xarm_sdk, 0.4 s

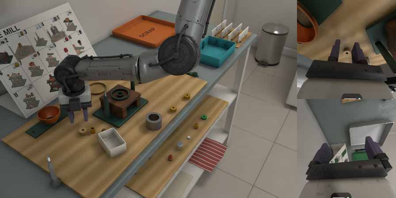R 583 -213 1225, 0 0 -100, 0 100 0, 94. L 330 -58 903, 0 0 -100, -67 74 0, 34. Base. Camera 829 525 1526, -68 -42 -60, -53 85 0
right.set_servo_cartesian([583.2, -213.5, 1225.5, -180.0, 0.0, -180.0])
right.set_gripper_position(850)
left.set_servo_cartesian([330.1, -57.9, 903.4, 179.9, 0.2, -138.0])
left.set_gripper_position(307)
base.move(0.0, 0.0, 0.0)

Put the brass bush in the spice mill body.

right.set_servo_cartesian([583.3, -213.5, 1225.5, -180.0, 0.0, -180.0])
left.set_servo_cartesian([330.4, -51.8, 914.0, 179.9, 0.2, -150.7])
base.move(-0.2, 0.0, 0.0)
